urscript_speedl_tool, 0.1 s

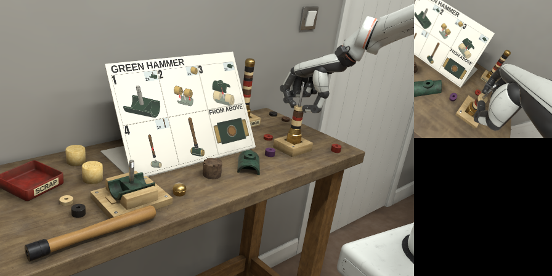R 305 433 1226, -15 98 -9, -71 -4 71, 11, tips 25 43 154, 25 87 157, 9 64 92, -14 60 82, -31 59 74. Base. Camera 561, 3 41 91, 100 -7 0

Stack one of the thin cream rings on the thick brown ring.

speedl(in_tool([0.000, 0.000, 0.000, 0.00, 0.00, 0.00]), a=5)
rq_move(233)
set_thumb([0.000, -0.011, 0.001])
set_index([0.000, 0.016, 0.005])
set_middle([0.000, 0.000, 0.000])
set_ring([0.000, 0.000, 0.000])
set_little([0.000, 0.000, 0.000])
set_base([0.000, 0.000, 0.00])
